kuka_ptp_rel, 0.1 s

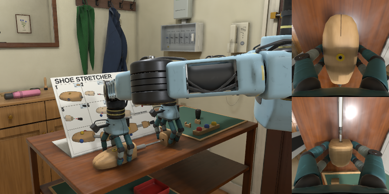R joints 76 39 -91 109 -102 85 -81, 409 -112 27, 0 0 -100, 88 -48 0, 47, tips 19 -31 131, 19 32 131, -19 30 131, -19 -29 131. L joints 85 21 -101 73 -90 78 23, 526 94 21, 0 1 -100, 87 -49 -1, 72, tips 18 45 131, 19 -44 131, -19 -43 131, -19 42 131. Torso joints 722. Base. Camera 146 790 387, 36 -91 -21, -93 -37 0

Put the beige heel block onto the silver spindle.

R: PTP_REL {A1 -0.03, A2 -0.45, A3 0.04, A4 -0.39, A5 0.01, A6 -0.02, A7 0.13}
R: GRIP(32.2)
L: GRIP(57.3)
